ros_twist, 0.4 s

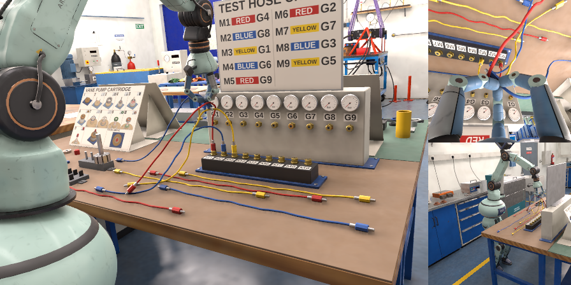R 533 13 1038, 13 8 -99, 29 95 12, 3, tips 0 -9 128, 10 1 133, -10 1 133. Base. Camera -315 -592 1179, 80 55 -25, 55 -83 -9

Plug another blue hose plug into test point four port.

twist: {linear: {x: 0.002, y: -0.228, z: 0.019}, angular: {x: 0.55, y: -0.20, z: -0.32}}
gripper: {position: 0.000}
thumb: {thumb_x: 0.000, thumb_y: 0.000, thumb_z: 0.000}
index: {index_x: 0.000, index_y: 0.000, index_z: 0.000}
middle: {middle_x: 0.000, middle_y: 0.000, middle_z: 0.000}
cmd_vel: {linear: {x: 0.000, y: 0.000}, angular: {z: 0.000}}
